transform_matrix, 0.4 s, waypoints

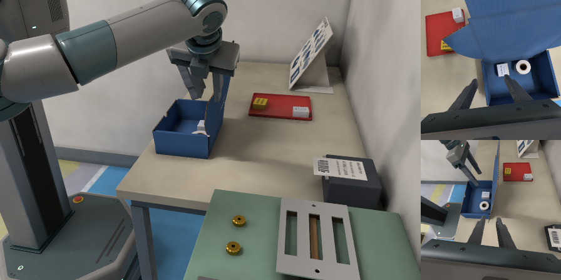R 643 -179 1010, -8 57 -82, 99 -6 -14, 31. L 546 98 902, 34 -1 -94, -1 -100 0, 79. Base. Camera 806 -909 1313, -19 85 -50, 98 21 -1
right matrix: 0.125 0.989 -0.079 0.643 0.817 -0.057 0.574 -0.179 0.563 -0.136 -0.815 1.010; gripper: 0.031
left matrix: 0.939 -0.007 0.344 0.546 -0.006 -1.000 -0.005 0.098 0.344 0.003 -0.939 0.902; gripper: 0.079
base: 0.000 0.000 0.000

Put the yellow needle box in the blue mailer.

right matrix: 0.125 0.989 -0.079 0.643 0.818 -0.058 0.573 -0.179 0.562 -0.136 -0.816 1.010
left matrix: 0.940 -0.021 0.341 0.556 -0.019 -1.000 -0.010 0.219 0.341 0.003 -0.940 0.904
